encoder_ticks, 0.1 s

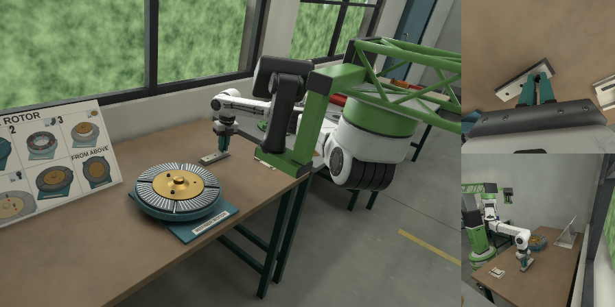R joints 44 81 -94 54 85 -82 -147, 956 -270 41, 0 0 -100, -39 -92 0, 12. Torso joints 417. Base. Camera 169 664 700, 54 -68 -49, -73 -67 13
2554,2969,980,2666,3014,1119,378,12,417,0,0,2048

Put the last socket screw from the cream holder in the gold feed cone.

2562,3004,966,2688,3048,1110,389,7,412,0,0,2048
